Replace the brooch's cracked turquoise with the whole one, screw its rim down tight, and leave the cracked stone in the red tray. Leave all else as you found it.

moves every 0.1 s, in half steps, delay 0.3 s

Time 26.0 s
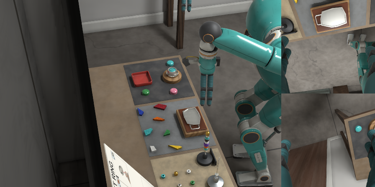C543 R545767682500600499495499400126t500425646i512574647m488574647e562743746 L552777555499600500505500600126t500575645i512426647m488426647e621747542

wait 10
L499502502500502500500
L495508504503508500500
L487518511506518499500
L479530522507530500500e475528490
L470540535510544500500e462540488
L461546551512556501500e450544491
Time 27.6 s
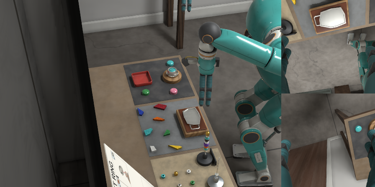C543 R545766682500600499495499400126t500425646i512574647m488574647e562743746 L552779555499600501509499600126t500575645i512426647m488426647e620747542

L457550567513568502500e442544498
L452548584512578504500e430544504
L449542601510586507500e418538515
L452536615507592507500e413530526
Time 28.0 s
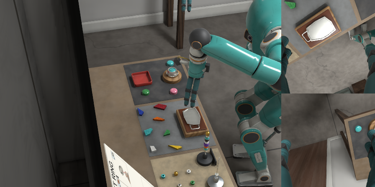C543 R545767682500600499495499400126t500425646i512574647m488574647e562743746 L545788564501600508543492590126t500575645i512426647m488426647e612755540

L459528626504594508500e410520536
L468518627502594511500e414510544
L477510624499592512500e421494552
L485504617496586509500e428486556
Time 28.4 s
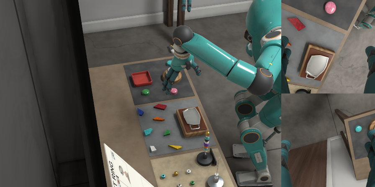C543 R544767682500600499495499400126t500425646i512574647m488574647e562743746 L534796587504599513589490544126t500575645i512426647m488426647e595763543

L491500605493578510500e436482558
L499500588493568510500e450480553
L501498570493554507500e465480542
L504496550494540505500e476480534
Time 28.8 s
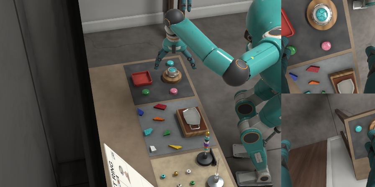C543 R545766682500600499495499400126t500425646i512574647m488574647e562743746 L530798613504600507598497479126t500575645i512426647m488426647e577763555

L503498530495524504500e486490519
L501498513499510502500e494496508
Le499500502
hold
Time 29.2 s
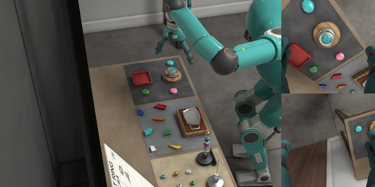C543 R544767683500600499495499400126t500425646i512574647m488574647e562743746 L530798626500600500583500445126t500575645i512426647m488426647e569758564

hold
L500508497500502500500t500498500i500502500m500502500
L498520496500506500500t500490500i500510500m500510500
L496530492500508500500t500488500i500512500m500512500
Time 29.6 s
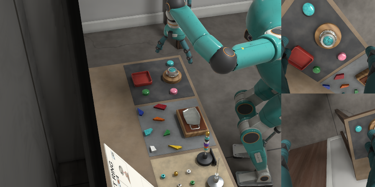C543 R544767682500600499495499400126t500425646i512574647m488574647e562743746 L530798627500600500582500443126t500575645i512426647m488426647e568758566

L493536490500506500500t500489500i500511500m500511500
L494544488500506500500t500492500i500511500m500511500
L495550489500508500500t500494500i500511500m500511500
L497550493500508500500t500495500i500511500m500511500
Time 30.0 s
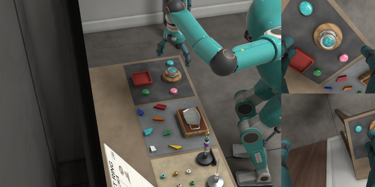C543 R545766682500600499495499400126t500425646i512574647m488574647e562743746 L530802626500600500580500440111t500565646i512437647m488437647e568760565

L500546497500506500500t500494500i500511500m500511500
L498540499502506501500t500493499i500511496m500511496e505506494
L500530500502506501500t500492499i500511492m500511492e502504497
L500520500500506500500t500492500i500512486m500512486
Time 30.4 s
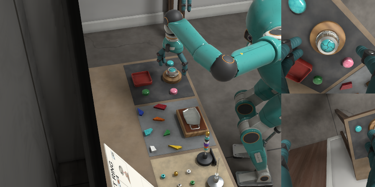C543 R545767682500600499495499400126t500425646i512574647m488574647e562743746 L529813624500600500576499435091t500557646i512449647m488449647e568764563

L500512500500508500500t500491497i500510487m500510487
L500506500t500491494i500504493m500504493
Lt500491490i500503496m500503496
Lt500490488
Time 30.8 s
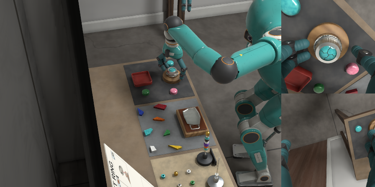C543 R545766682500600499495499400126t500425646i512574647m488574647e562743746 L528818624500600500573500432067t500548645i512465637m488465637e569766562

Lt500491495i500502499m500502499
Lt500491501i500507498m500507498
Lt500502501i500505500m500505500
Lt500500495i500505500m500505500
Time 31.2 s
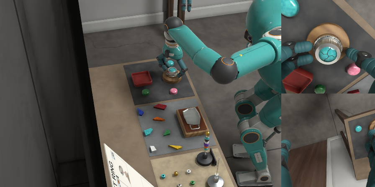C543 R545766682500600499495499400126t500425646i512574647m488574647e562743746 L528819624500600500572500431049t500535634i512469631m488469631e569766562

Lt500500494i500504501m500504501
Lt500497496i500505501m500505501
Li500502500m500505500
Lt500495500i500499500m500499500
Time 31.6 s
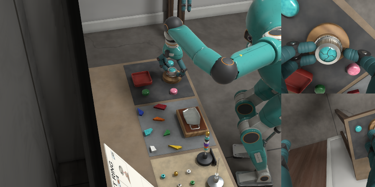C543 R545767682500600499495499400126t500425646i512574647m488574647e562743746 L528819624500600500572500431040t500532631i512475630m488475630e569766562

Lt500494499
Lt500494500
L500500500500492500500t500494497i500507497m500508497
L499500502500476500500t500489494i500513494m500514494
L499500502500450500500t500484491i500518492m500518492
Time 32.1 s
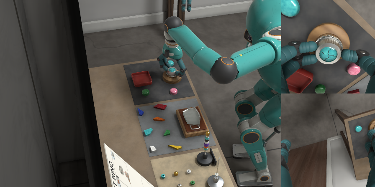C543 R544767682500600499495499400126t500425646i512574647m488574647e562743746 L528819624500600500572500431036t500528630i512475631m488475631e569766562

L500500500500420500500i500516494
L501500498497400500500t500483492
L501500498497392500500t500483491e500488503
L500500500498392499500i500516493
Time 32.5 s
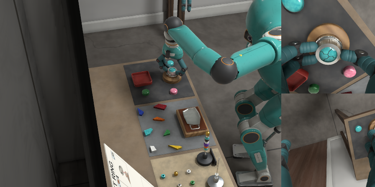C543 R544767682500600499495499400126t500425646i512574647m488574647e562743746 L528819624500600500584500446033t500527629i512477630m488477630e569766562

L500500500500392500500
L500500500500394500500
L500500500498394499500e502490501
L500500500498392499500
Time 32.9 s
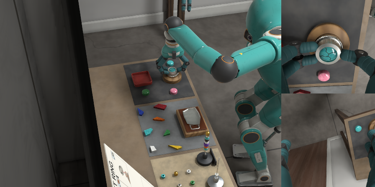C543 R545766682500600499495499400126t500425646i512574647m488574647e562743746 L528819624500600500598500519033t500526630i512477630m488477631e569765562

L500500500500392500500
L500500500500394500500
L500500500500394500500
L500500500498392499500e502490501
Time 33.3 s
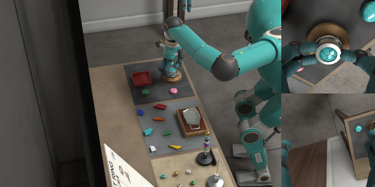C543 R544767683500600499495499400126t500425646i512574647m488574647e562743746 L528819624500600500556500583033t500526629i512476630m488477631e569763562

L500500500498392499500
L498500499500394500500
L498500499500394500500
L498500499499392502500e502490501
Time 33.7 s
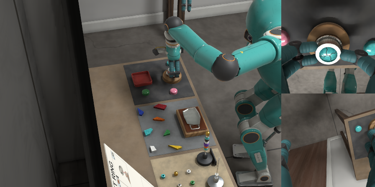C543 R545767682500600499495499400126t500425646i512574647m488574647e562743746 L529819624500600500480500598033t500526629i512476630m488477631e569762562

L498500499497392500500
L498500499500394500500
L498500499500394500500
L500500497500392500500e503486502
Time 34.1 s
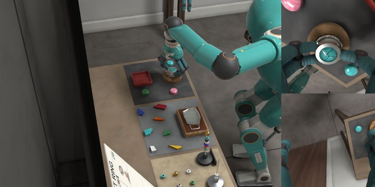C543 R545766682500600499495499400126t500425646i512574647m488574647e562743746 L529819624500600500416500554033t500526629i512476631m488477631e570761562

L500500497500392500500
L500500497497392500500
L500500497498394499500
L500500497500394500500
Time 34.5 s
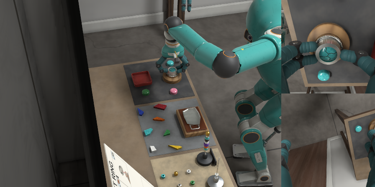C543 R544767682500600499495499400126t500425646i512574647m488574647e562743746 L528819624500600500402500478033t500526629i512476631m488477631e570759563

L500500497499392502500
L501500498497392500500e502486504
L501502498498394499500
L500502497500418500500
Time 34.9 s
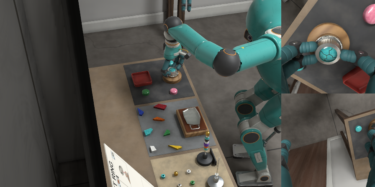C543 R544766683500600499495499400126t500425646i512574647m488574647e562743746 L528819624500600500439501421033t500526629i512476631m488477631e570758563

L500502497500458500500
hold
hold
L501500498497502500500t500487494i500512495m500513495
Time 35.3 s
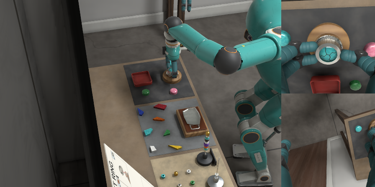C543 R545767683500600499495499400126t500425646i512574647m488574647e562743746 L528819624500600501517501401033t500526629i512476631m488477631e571756563

Lt500495498i500504498m500505498
Lt500501500i500499500m500499500
L500500497498510499500t500502500i500498500m500498500
L500500500500548500500t500504500i500497500m500497500
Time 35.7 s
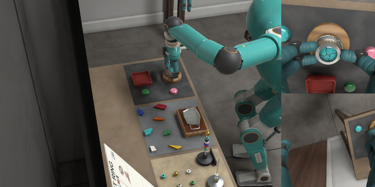C543 R545767683500600499495499400126t500425646i512574647m488574647e562743746 L528819624500600501522501402033t500526629i512476631m488477631e571756563

L500500500501586498500t500505500i500496500m500496500
L500500500501604498500t500505500i500494500m500493500
L500500500500608500500t500502500i500496500m500495500e500500500
L499500502502610501500
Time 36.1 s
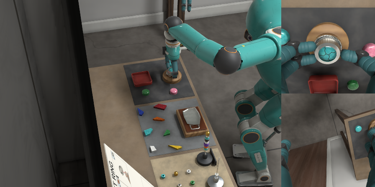C543 R545767682500600499495499400126t500425646i512574647m488574647e562743746 L528819624500600500507500400037t500528629i512474631m488474631e571757563

L500500500502610501500m500500499
L500500500500608500500
L500500500500608500500
L499500502501608498500e497506500
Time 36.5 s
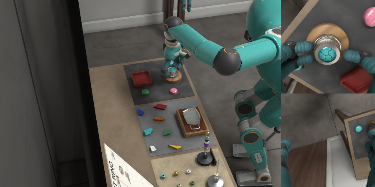C543 R545767682500600499495499400126t500425646i512574647m488574647e562743746 L528819624500600500434500425046t500532629i512469631m488469631e570758563

L500500500501608498500
L500500500500608500500
L500502500502610501500e501502498
L500500500502608501500
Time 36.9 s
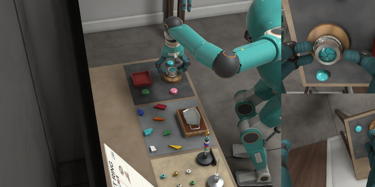C543 R545766682500600499495499400126t500425646i512574647m488574647e562743746 L528819624500600500401500485046t500532629i512469631m488469630e570760562

L500498500500608500500
L500500500500608500500
L500500500501610498500
L501500498501608498500e500502500
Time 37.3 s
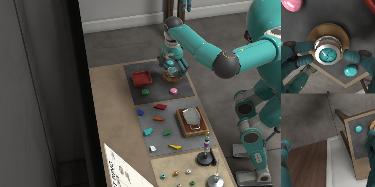C543 R544767682500600499495499400126t500425646i512574647m488574647e562743746 L528819624500600500428500569046t500532629i512469631m488469630e570761562

L500500500502608501500
L500500500502608501500
L500500500500608500500
L500500500501610498500
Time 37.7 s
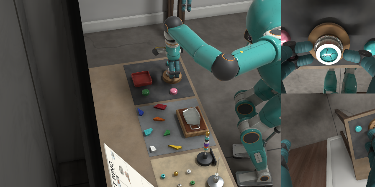C543 R544767682500600499495499400126t500425646i512574647m488574647e562743746 L528819624500600500500500600046t500532629i512469631m488469630e569762562

L500500500501610498500e500500500
L500500500500608500500
L500500500502608501500
L502502501503608500500
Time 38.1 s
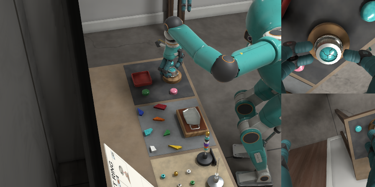C543 R545766682500600499495499400126t500425646i512574647m488574647e562744746 L528818624500600500564500576046t500532629i512469631m488469630e569765562

L500500500500608500500
L500500500500608500500e499500502
L500500500500602500500
L500500500500564500500
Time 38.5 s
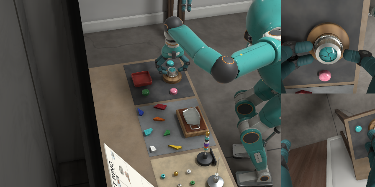C543 R545767682500600499495499400126t500425646i512574647m488574647e562744746 L528819624500600500600500496046t500532629i512469631m488469630e569766562

L500500500500524500500
hold
hold
L500500500500498500500t500494500i500504500m500504500
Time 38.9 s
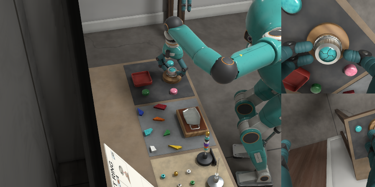C543 R545766682500600499495499400126t500425646i512574647m488574647e562744746 L529819624500600500576500435046t500532629i512469631m488469630e569766562

Lt500493500i500511500m500511500
L500500500500498500500
Lt500501500i500505500m500505500
L502500501500498500500t500498498i500502498m500501499
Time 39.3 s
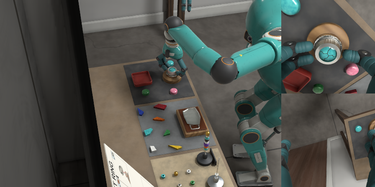C543 R545766682500600499495499400126t500425646i512574647m488574647e562744746 L528819624500600500575500434042t500529629i512471631m488471630e569766562

L502500501500490500500t500491496i500507496m500506497
L500500500500454500500t500484492i500512493m500511494
L500500500500414500500t500483492i500514494m500513494
L500498500500394500500t500482492i500515494m500515494
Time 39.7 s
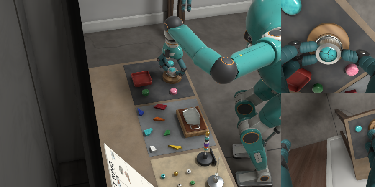C543 R544767682500600499495499400126t500425646i512574647m488574647e562744746 L528819624500600500576500435035t500528629i512476631m488476631e569766562

L500498500500392500500e502490501
L500498500500392500500
L500500500498390499500i500516493m500516493
L500500500498390499500e500490503
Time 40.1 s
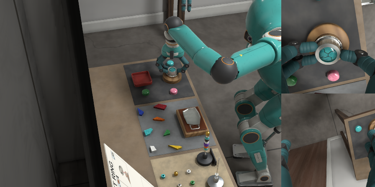C543 R545767682500600499495499400126t500425646i512574647m488574647e562744746 L529819624500600500600500492033t500526629i512476631m488476630e569766562

L500500500498390499500
L500500500500390500500
L500500500500392500500
L500500500500392500500e502492501
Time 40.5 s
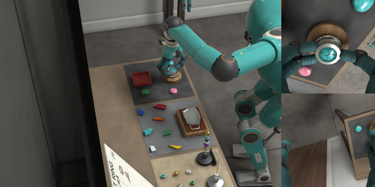C543 R544767682500600499495499400126t500425646i512574647m488574647e562744746 L529819624500600500581500559033t500526629i512476631m488476631e569764562

L501500498498390499500
L501500498498390499500
L501500498497390500500e502492501
L501500498499390502500
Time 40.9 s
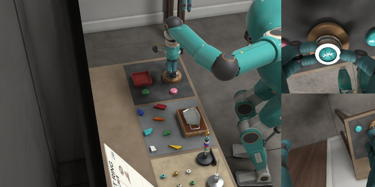C543 R544767682500600499495499400126t500425646i512574647m488574647e562744746 L528818624500600500514500599033t500526629i512476631m488476631e569763562

L501500498500392500500
L500500500500392500500e502492501
L500500500498390499500
L501500498498390499500
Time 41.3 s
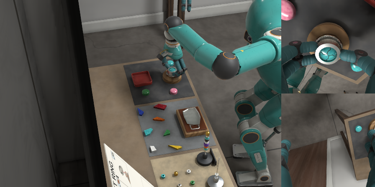C543 R544767683500600499495499400126t500425646i512574647m488574647e562744746 L528818624500600500430500571032t500526629i512476631m488476631e570761562

L501500498498392499500e502492501
L501500498497392500500
L500500500499390502500
L500500500500390500500e502492501
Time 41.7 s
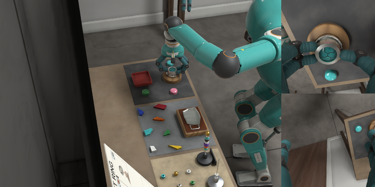C543 R544767682500600499495499400126t500425646i512574647m488574647e562744746 L528818624500600500400500498032t500526629i512476631m488476631e570760562

L500500500500392500500
L500502500498392499500
L500500500500390500500e503488502
L500500500499390502500
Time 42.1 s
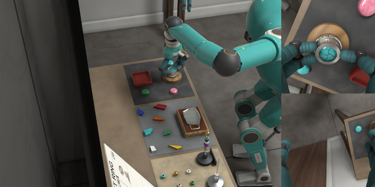C543 R545766682500600499495499400126t500425646i512574647m488574647e562744746 L528818624500600500432500426032t500526629i512476631m488476631e570758563

L500502500497398500500
L500502500498436499500
L500502500500476500500
hold
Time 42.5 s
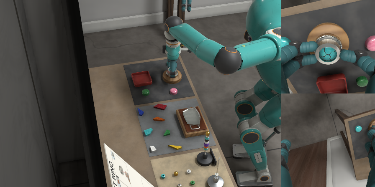C543 R545767682500600499495499400126t500425646i512574647m488574647e562744746 L529818624500600500506500400032t500526629i512476631m488476631e571756563

hold
L500500500t500487494i500512495m500513494
L500500500500502500500t500495498i500504498m500505498
L500500500500504500500t500501500i500499500m500499500
L500500500498510499500t500502500i500498500m500498500
L500500500498546499500t500503500i500497500m500496500
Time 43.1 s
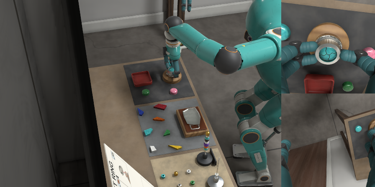C543 R545766682500600499495499400126t500425646i512574647m488574647e562744746 L529818624500600500525500403032t500526629i512476631m488476631e571756563

L500500500501586498500t500504500i500496500m500496500
L500500500503606500500t500506500i500494499m500494499e501502498
L500500500502610501500t500504500
L500500500500610500500t500501500i500497500m500498500
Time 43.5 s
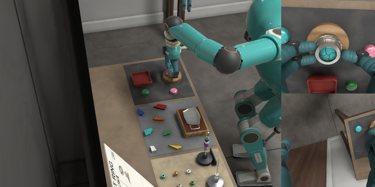C543 R545767682500600499495499400126t500425646i512574647m488574647e562744746 L529818624500600500511500401037t500528629i512474631m488474631e571756563

L500502500500608500500
L500500500500608500500
L500500500500610500500e498506499
L500500500501610498500i500501500
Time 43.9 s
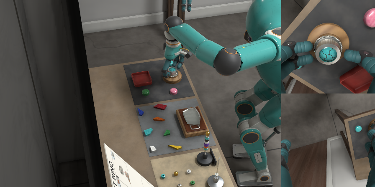C543 R545766682500600499495499400126t500425646i512574647m488574647e562744746 L529818624500600500436500423047t500533629i512469631m488469630e571758563

L500500500501610498500
L500500500502610501500e500502500
L500500500502608501500
L500500500500608500500
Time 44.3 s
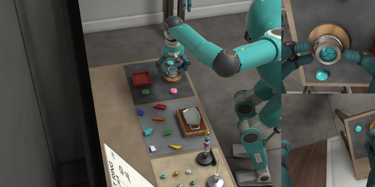C543 R545766682500600499495499400126t500425646i512574647m488574647e562744746 L529818624500600500400500494046t500532629i512468631m488469631e570760563

L500500500500610500500
L500500500501610498500
L500500500501608498500e500500500
L500500500502608501500
